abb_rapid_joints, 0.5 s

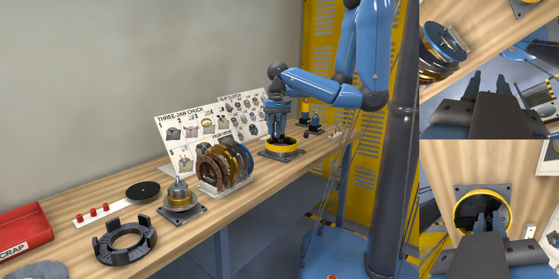R joints -29 0 94 0 -94 -46, 393 -42 107, 0 0 -100, 97 -26 0, 19. L joints 3 -13 127 0 -113 -72, 340 229 218, 1 0 -100, -93 -36 -1, 38. Torso joints 844. Base. Camera 166 1216 533, 40 -86 -33, -91 -40 -7
T_ROB_R: MoveAbsJ [-29.1,0.2,93.8,0.0,-93.9,-45.8], vmax, fine, tool0;
T_ROB_R: g_MoveTo 18.7;
T_ROB_L: MoveAbsJ [2.9,-13.2,127.1,0.0,-113.5,-72.0], vmax, fine, tool0;
T_ROB_L: g_MoveTo 37.9;
Set_torso [844.2];
Set_base [0.0,0.0,0.0];

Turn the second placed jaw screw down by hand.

T_ROB_R: MoveAbsJ [-29.2,0.1,94.1,-0.1,-94.2,-113.5], vmax, fine, tool0;
Set_base [0.0,-0.1,0.0];
